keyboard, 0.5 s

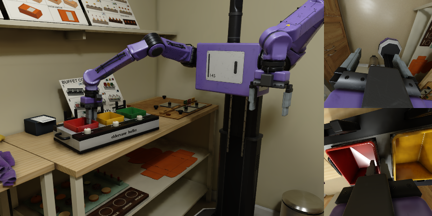R -344 376 1256, -5 100 -5, 69 7 73, 18. L 343 202 831, 0 100 0, -74 0 67, 94. Base. Camera 472, 0 24 97, 100 -1 0

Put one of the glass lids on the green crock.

R> d4 r26 w7 x1
